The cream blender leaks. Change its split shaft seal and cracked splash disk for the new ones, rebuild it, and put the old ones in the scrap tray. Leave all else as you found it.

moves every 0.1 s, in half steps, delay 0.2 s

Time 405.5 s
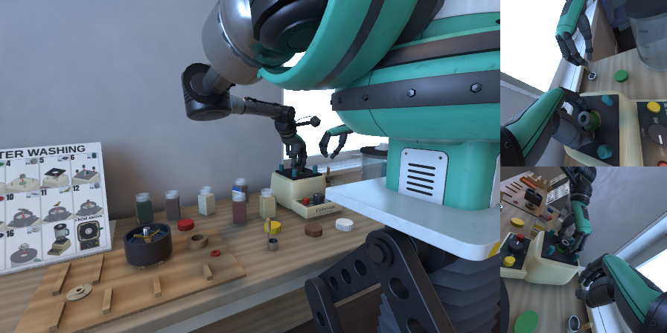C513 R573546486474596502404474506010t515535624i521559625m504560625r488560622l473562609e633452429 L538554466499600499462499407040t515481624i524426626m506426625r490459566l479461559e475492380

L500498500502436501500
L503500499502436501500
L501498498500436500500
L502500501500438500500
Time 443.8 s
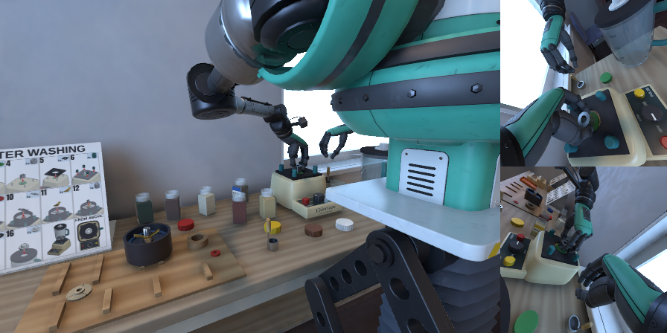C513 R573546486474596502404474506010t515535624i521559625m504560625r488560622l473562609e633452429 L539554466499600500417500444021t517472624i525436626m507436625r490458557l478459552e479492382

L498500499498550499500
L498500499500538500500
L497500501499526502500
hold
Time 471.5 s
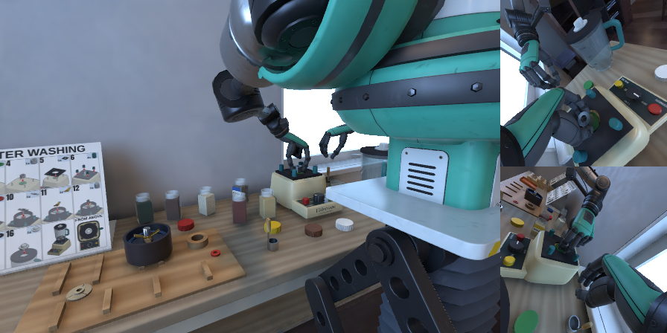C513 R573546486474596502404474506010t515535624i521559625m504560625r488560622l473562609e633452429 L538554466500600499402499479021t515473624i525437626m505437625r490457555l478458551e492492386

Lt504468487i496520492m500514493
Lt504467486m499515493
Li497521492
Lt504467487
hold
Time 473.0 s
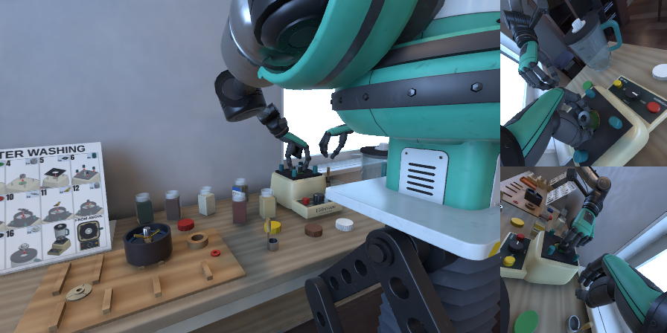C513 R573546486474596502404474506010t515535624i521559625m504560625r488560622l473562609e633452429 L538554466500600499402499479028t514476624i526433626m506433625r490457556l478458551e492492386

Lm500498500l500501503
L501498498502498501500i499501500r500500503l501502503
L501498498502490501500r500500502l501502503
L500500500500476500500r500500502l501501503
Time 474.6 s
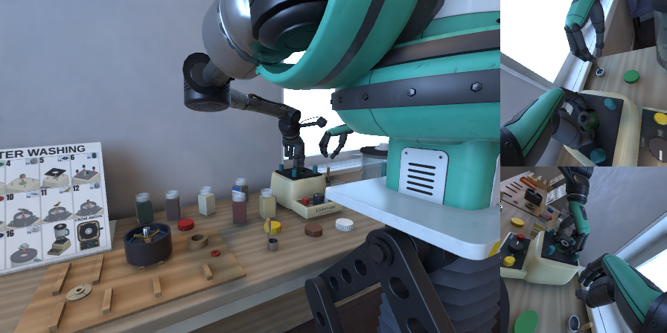C513 R573546486474596502404474506010t515535624i521559625m504560625r488560622l473562609e633452429 L538554466500600499476499403040t515481624i524426625m506425625r490460566l479461560e476488382

L500498500500434500500e540504516
L501500498500432500500e547508516
L501498498499434502500e554508517
L501500498499434502500e560518515
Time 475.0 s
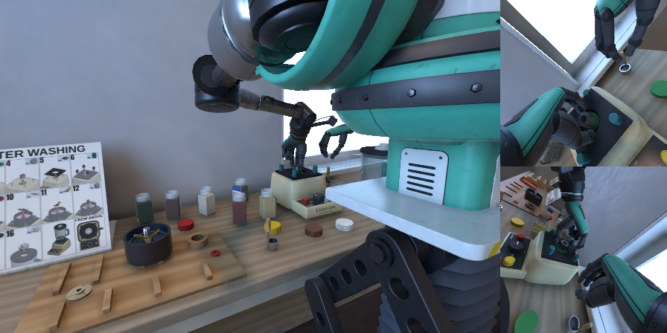C513 R573546486474596502404474506010t515535624i521559625m504560625r488560622l473562609e633452429 L539554466500600500521500402040t515481624i524426625m506425625r490460566l479461560e484488384

L500500500499434502500e565528511
L500502500500434500500
L501504498500436500500
L501500498499444502500
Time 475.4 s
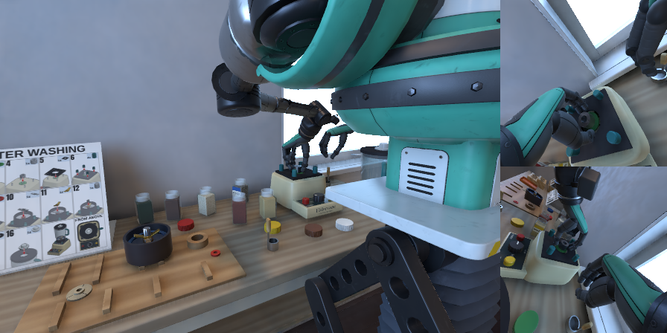C513 R573546486474596502404474506010t515535624i521559625m504560625r488560622l473562609e633452429 L539554466500600500563500422040t515481624i524426625m506425625r490460566l479461560e496493387

L501500498499458502500
L501500498499474502500
hold
hold
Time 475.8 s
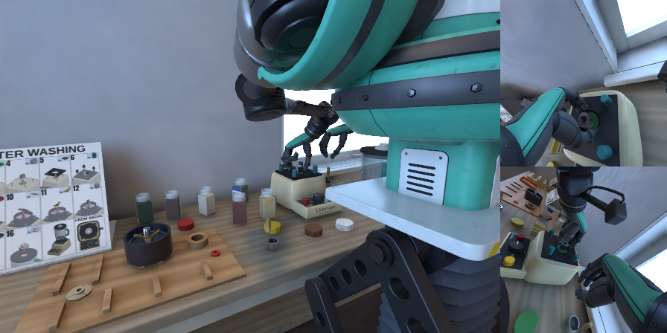C513 R573546486474596502404474506010t515535624i521559625m504560625r488560622l473562609e633452429 L539554467500600500586500449040t515481624i524426625m506425625r490460566l479461560e507493388

Lt500499500i500501500m500501500
Lt500495500i500505500m500505500
hold
Lt500496500i500505500m500505500
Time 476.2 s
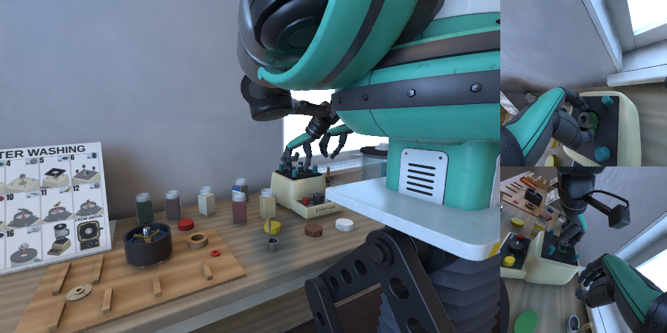C513 R573546486474596502404474506010t515535624i521559625m504560625r488560622l473562609e633452429 L539554466499600499587500451037t515480624i524428625m506427625r490460566l479461560e508493388

Lt500496500i500505500m500505500
Li500505500m500505500
Lt500496500i500505500m500505500
Lt500501500i499500500m500505500
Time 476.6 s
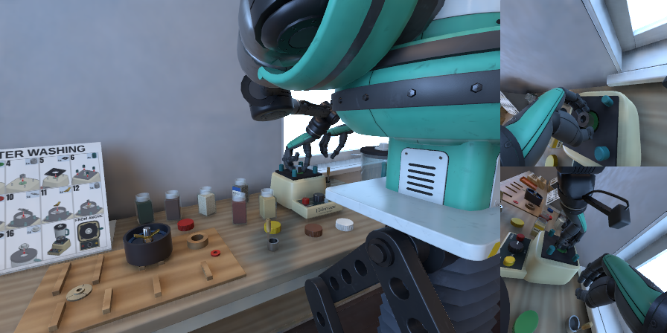C513 R573546486474596502404474506010t515535624i521559625m504560625r488560622l473562609e633452429 L539554466499600499587500451026t515475624i524434625m506434625r490460566l479461560e508493388

Lt501490498i499505499m500504498r500500499l500499499
Lt502476492i498511496m500509495r500500497l500500498
Lt503471490i499514495m500512494l501500497
L500498500500502500500t502476492i499511496m500510496r500500497l501500497
L500498500500506500500t502476492i498512496m500511496r500500497
L500498500500514500500t502475491m500512495r500500497l500500498
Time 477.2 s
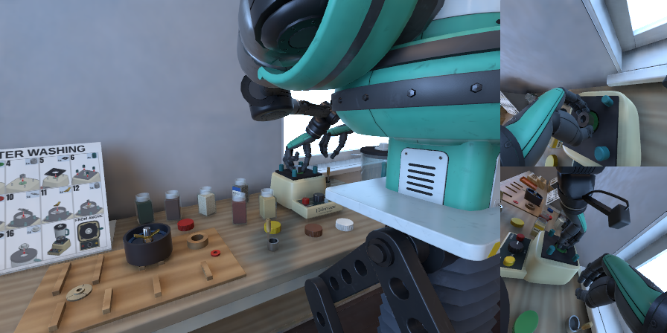C513 R573546486474596502404474506010t515535624i521559625m504560625r488560622l473562609e633452429 L539554466499600499587500451022t516473624i524436625m506436625r490460563l479461557e507493388

L498498499500522500500t502474491i498513496r500500497l500500498
L498498499500526500500l500499498
L498500499500528500500r500499497l500499498
L498500499500528500500t501472490i497514495m499513494l500499498
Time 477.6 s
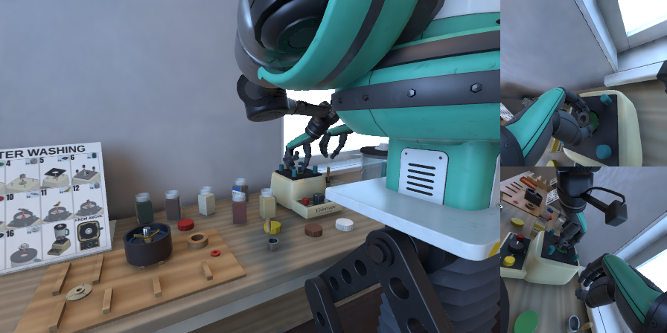C513 R573546486474596502404474506010t515535624i521559625m504560625r488560622l473562609e633452429 L539554466499600499581500441022t516473624i524436625m507436625r490460560l479461554e503494388

L498498499501528498500m499514494e466494496
L498498499500528500500t502468487i497516494m499515493r499499499l500499499e466492496
L498498499500528500500t502467487i497517494m499516493e469494496
L500500500500528500500r500499499l500499499e472498495
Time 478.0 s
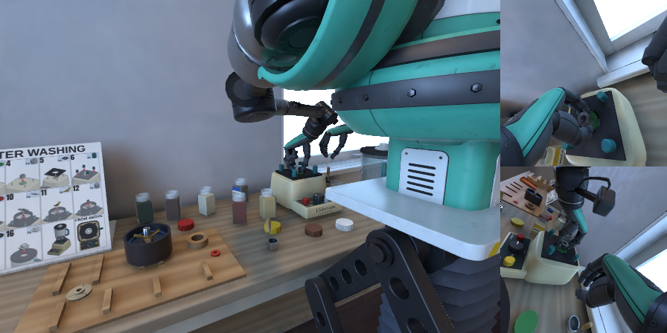C513 R573546486474596502404474506010t515535624i521559625m504560625r488560622l473562609e633452429 L539554466500600500568500427022t516473624i524436625m506436625r490459557l479460552e496493387

L499500502500528500500r500499499
L498500499500528500500
L498498499500528500500
L497500501500528500500
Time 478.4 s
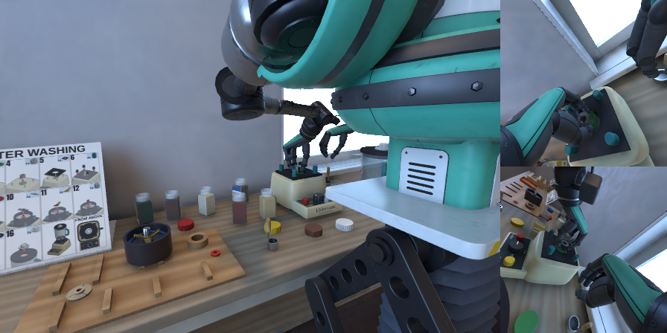C513 R573546486474596502404474506010t515535624i521559625m504560625r488560622l473562609e633452429 L539554466499600499552500415021t516473624i523436625m506436625r490458556l478458551e491492386

L497500501500528500500
L497498501501528498500
L497498501501528498500
L497500501500528500500
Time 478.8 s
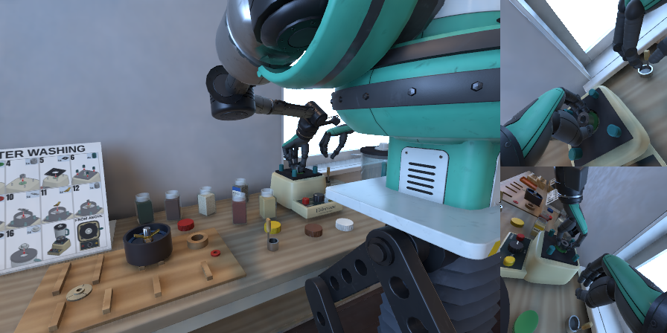C513 R573546486474596502404474506010t515535624i521559625m504560625r488560622l473562609e633452429 L539554466499600499534500406021t516472624i523436625m506436625r490458556l478458551e486492384

L498500499500528500500
L498500499500528500500e479492495
L497500501500528500500e479490495
L497500501500528500500
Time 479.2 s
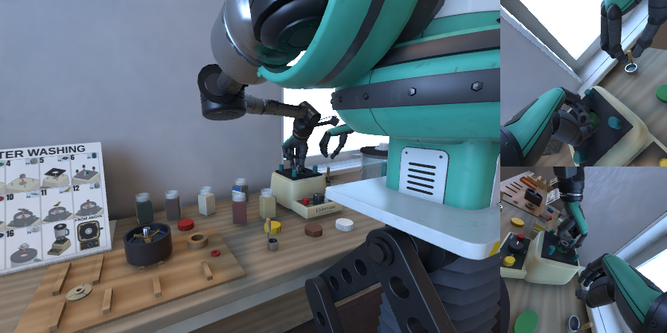C513 R573546486474596502404474506010t515535624i521559625m504560625r488560622l473562609e633452429 L539554466499600499515500401021t516472624i523436625m506436625r490458556l478458551e481491383

L497500501500528500500t500467486i498517494
L497500501500528500500
L497500501501528498500
L497500501501528498500
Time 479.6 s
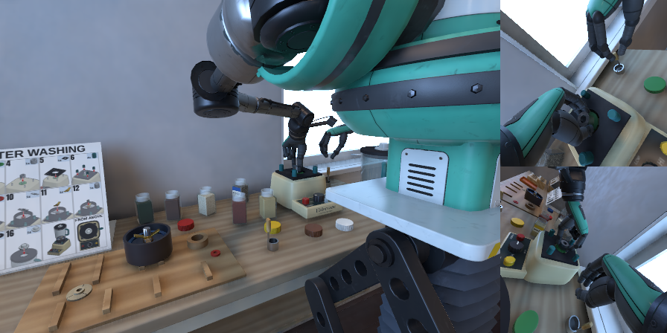C513 R573546486474596502404474506010t515535624i521559625m504560625r488560622l473562609e633452429 L539554466499600499495499400021t516472624i523436625m506436625r490458556l478458551e478490382

L497500501500528500500
L497500501500528500500
L496500502500528500500
L496500502500526500500
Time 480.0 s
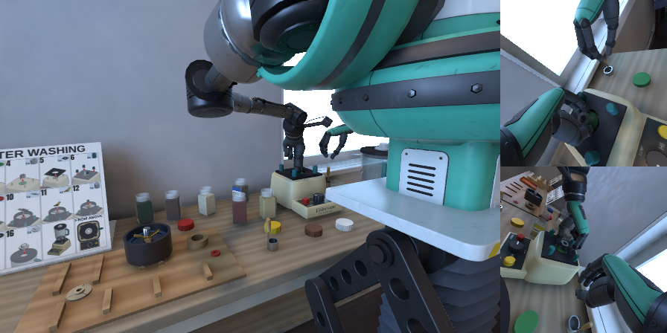C513 R573546486474596502404474506010t515535624i521559625m504560625r488560622l473562609e633452429 L539554466499600500476499403021t515472624i524436625m506436625r490458556l478458551e476490381

L496500502500526500500
L497500501500528500500
L497500501498528499500e498494499
L497500501498528499500
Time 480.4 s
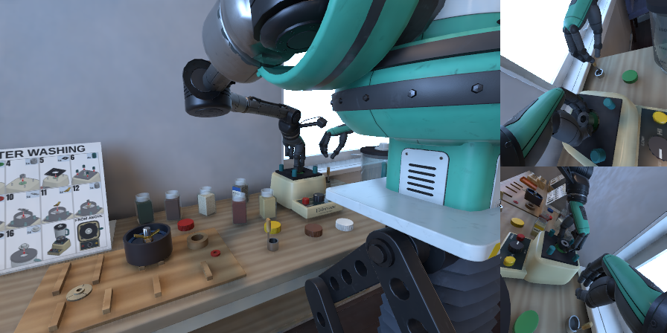C513 R573546486474596502404474506010t515535624i521559625m504560625r488560622l473562609e633452429 L539554466499600500458499409021t515472624i524436625m506436625r490458556l478458551e475490380

L497500501500528500500
L497500501500528500500
L497500501500528500500
L497500501500528500500
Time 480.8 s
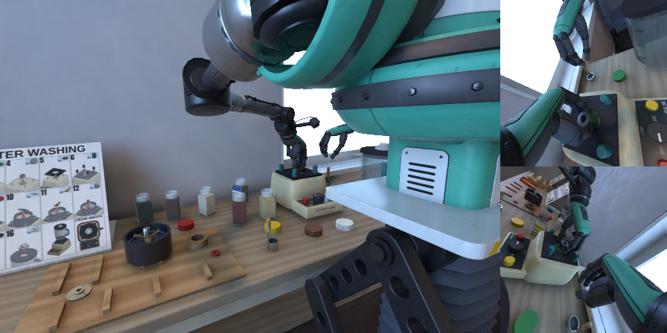C513 R573546486474596502404474506010t515535624i521559625m504560625r488560622l473562609e633452429 L539554466499600500441499419021t515472624i524436625m506436625r490458556l478458551e475490380

L499500502500528500500
L499500502498528499500
L499500502498528499500
L499500502500528500500
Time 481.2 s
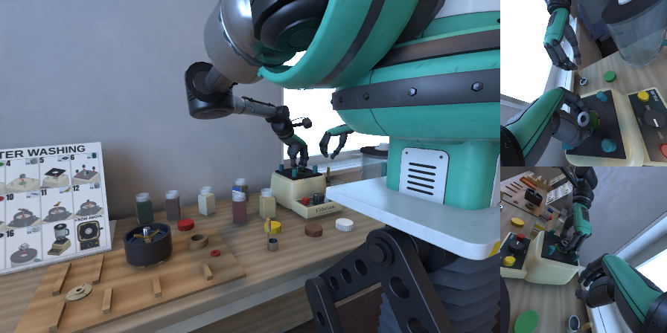C513 R573546486474596502404474506010t515535624i521559625m504560625r488560622l473562609e633452429 L539554466499600500426499433021t515472624i524436625m506436625r490458556l478458551e478492381

L499500502500528500500
L499500502500530500500
L499500502498530499500
L499500502498528499500
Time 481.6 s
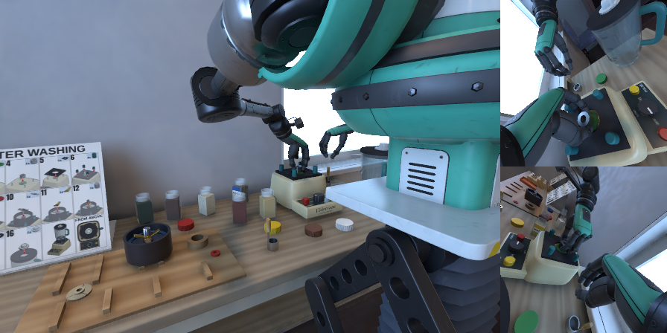C513 R573546486474596502404474506010t515535624i521559625m504560625r488560622l473562609e633452429 L539554466499600500414499448021t516472624i524436625m506436625r490458556l478458551e481493382

L499500502500528500500t500468487
L499500502500528500500
L500500500500526500500
L498500499500522500500
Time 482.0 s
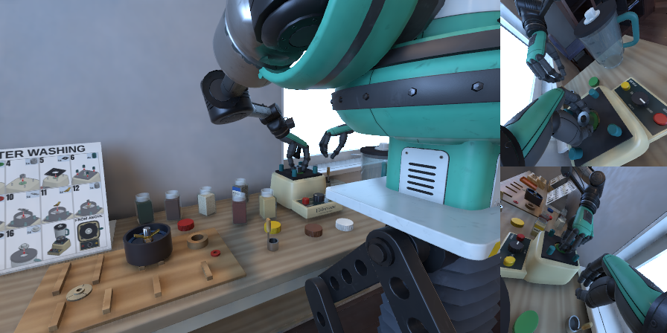C513 R573546486474596502404474506010t515535624i521559625m504560625r488560622l473562609e633452429 L538554466499600500406499466021t517472624i524436625m506436625r490458556l478458551e487493384

L498500499500516500500e519486511
Lt498468487e513486509
hold
hold
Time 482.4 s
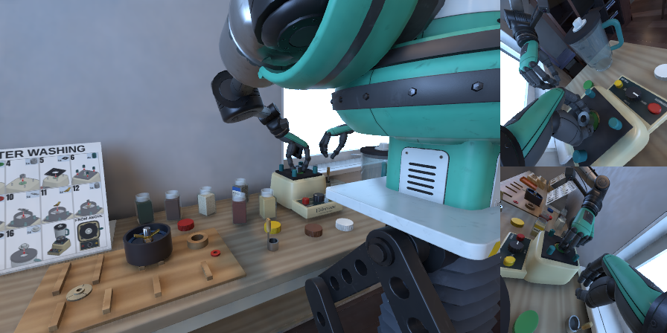C513 R573546486474596502404474506010t515535624i521559625m504560625r488560622l473562609e633452429 L538554466499600500402499479021t517472624i523436625m505436625r490458556l478458551e491491386

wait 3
Lt497469487
hold
hold
Lt498464483i497520492m500517492
Lt499460480i497523491m500520491
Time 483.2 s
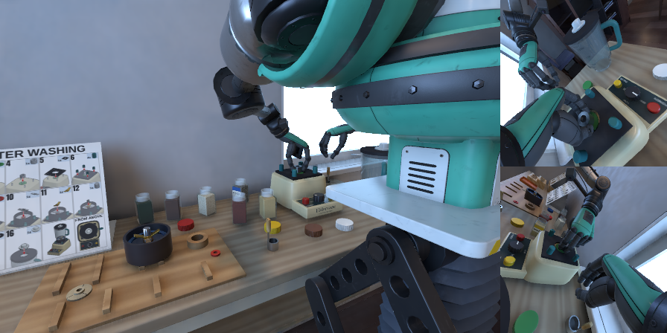C513 R573546486474596502404474506010t515535624i521559625m504560625r488560622l473562609e633452429 L538554466499600500402499479021t516472624i523436625m505436625r490458556l478458551e491491386

L499500502500502500500t499459479i497523490m500520490
L499500502500504500500
L498500499500506500500
L498500499500508500500
L498500499499510502500
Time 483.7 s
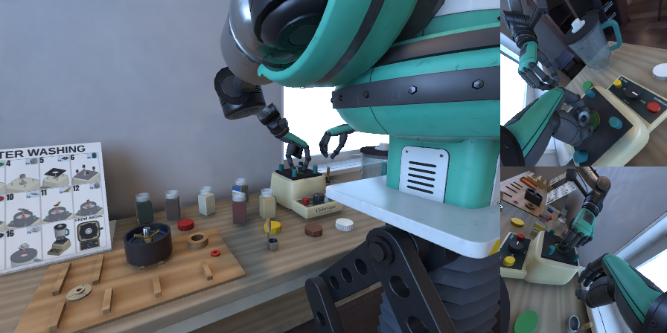C513 R573546486474596502404474506010t515535624i521559625m504560625r488560622l473562609e633452429 L538554466500600500402500480021t516472624i524436625m508436625r490458556l478458551e492491386

L498498499499510502500
L498498499500510500500
L498498499500510500500
L498498499500510500500
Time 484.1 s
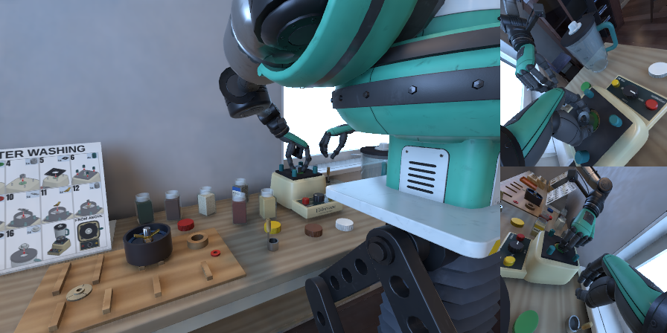C513 R573546486474596502404474506010t515535624i521559625m504560625r488560622l473562609e633452429 L538554466499600500401499486021t516472624i524436625m508436625r490458556l478458551e495491387

L498498499500510500500
L498498499500508500500
L497498501
hold
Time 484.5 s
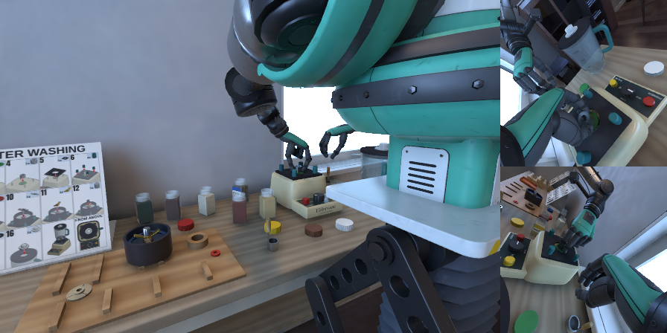C513 R573546486474596502404474506010t515535624i521559625m504560625r488560622l473562609e633452429 L538554466500600500400500492021t516472624i524436625m508436625r490458556l478458551e499490388

hold
hold
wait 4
Lt500459479i497522491m497522489
hold
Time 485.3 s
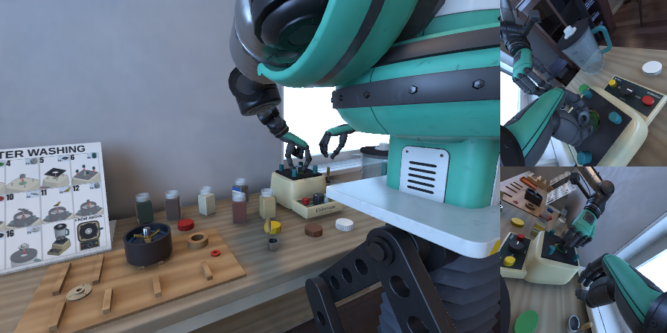C513 R573546486474596502404474506010t515535624i521559625m504560625r488560622l473562609e633452429 L538554466500600500400500492021t516471624i524436625m508436625r490458556l478458551e500490388

hold
L498498499i494520492
hold
hold
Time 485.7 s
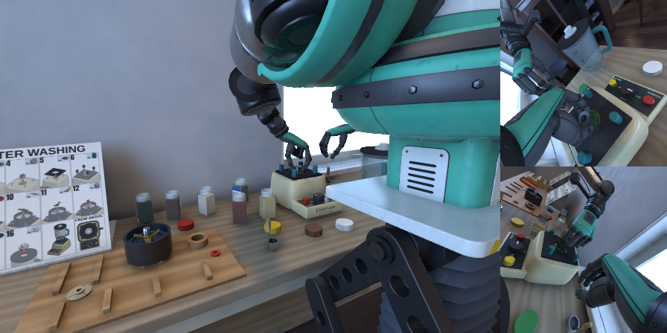C513 R573546486474596502404474506010t515535624i521559625m504560625r488560622l473562609e633452429 L538554466500600500400500492021t516472624i526436625m510435625r490458556l478458551e500490388

Lt499477492i498511496m497512495
Lt501500500i501501500m500501500
Lt500501500i501500500m501499500
Lt500502500i501499500m501499500
Lt499502500i500499500m501499500
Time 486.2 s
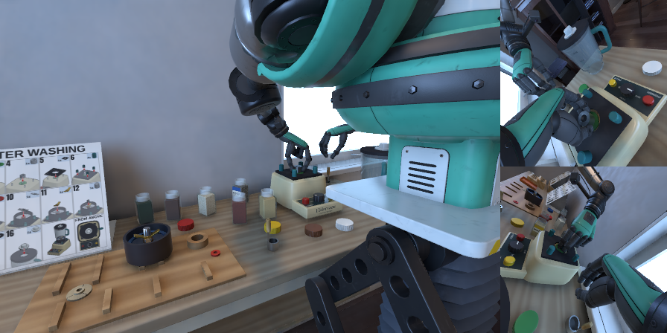C513 R573546486474596502404474506010t515535624i521559625m504560625r488560622l473562609e633452429 L538554466499600500400499493024t517473624i526434626m509434626r490458556l478458551e500489388

Lt500502500i500498500m501498500
Lt499507500i499492499m499492499r500500503l500501503
Lt499508500i498490499m498490499r500501504
Lt499506500i498494500m497493500r500503504l501502506
Lt500502500m498499500r500501505
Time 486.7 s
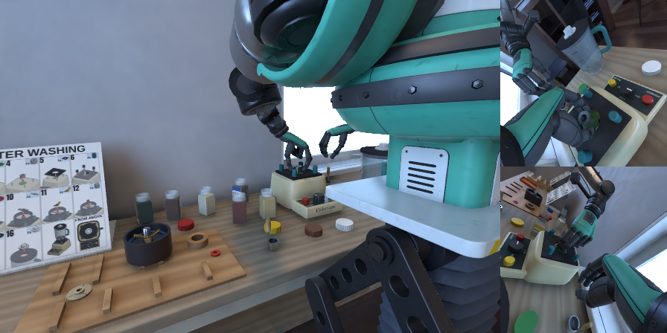C513 R573546486474596502404474506010t515535624i521559625m504560625r488560622l473562609e633452429 L538554466499600500400499493035t516478624i526428625m510427625r490458558l478459552e500489388

Lr500501505l500500503
L501494498500498500500m499502500r500499503l500500502
L501488498500494500500r500500502l500500502
L500482500500490500500r500500502
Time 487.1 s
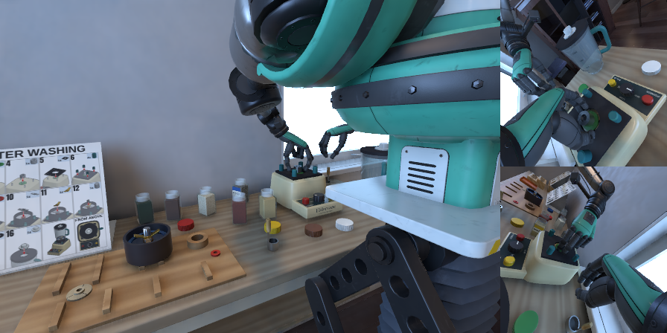C513 R573546486474596502404474506010t515535624i521559625m504560625r488560622l473562609e633452429 L538554466499600500400499493043t515482624i524424625m507424625r490460564l478460558e500489388

L498476499500486500500
L499470497500482500500
L498470496500480500500
L496470495500478500500
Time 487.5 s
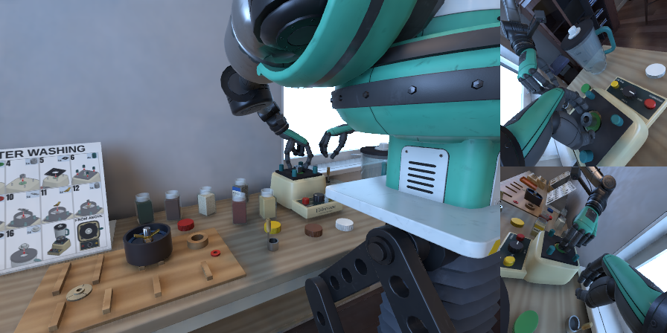C513 R573546486474596502404474506010t515535624i521559625m504560625r488560622l473562609e633452429 L538550466499600500401499483042t515482624i524424625m506425625r490460566l479460559e492489387

L496472492500476500500
L494474491500478500500
L495478494501484498500e465488491
L498484496501490498500e478488497
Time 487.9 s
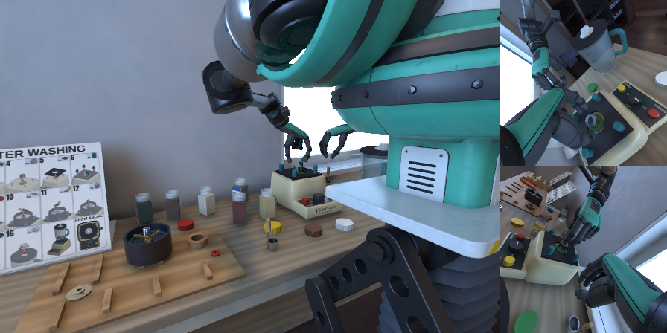C513 R573546486474596502404474506010t515535624i521559625m504560625r488560622l473562609e633452429 L538545465499600499405498470042t515482624i524424625m506425625r490460566l479460559e482488384

L499490497498494499500
L501496498
hold
hold
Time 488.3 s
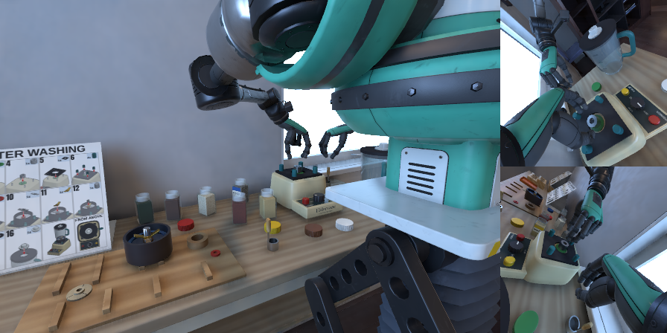C513 R573546486474596502404474506010t515535624i521559625m504560625r488560622l473562609e633452429 L537542464499600499407499463042t515482624i524424625m506425625r490460566l479460559e479486383

hold
Lt500501500i500499500
Lt499507502i498491502m499509497
Lt499518501i495480501m499522480
Lt500525499i495475498m499529461
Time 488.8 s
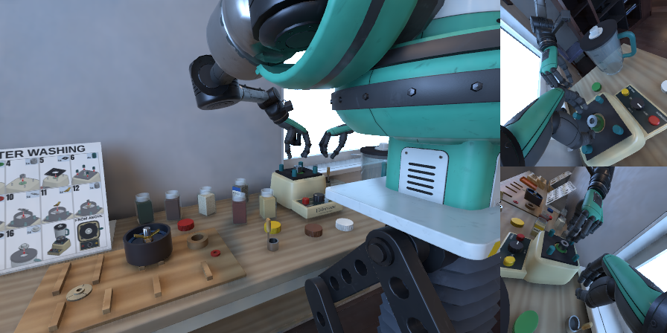C513 R573546486474596502404474506010t515535624i521559625m504560625r488560622l473562609e633452429 L537542464499600499407499463045t515484625i523421626m506427624r490460566l479460559e479486383

Lt501522497i494481496m500519457
Lm501507476
Lm501502492
Li499499500m501500496
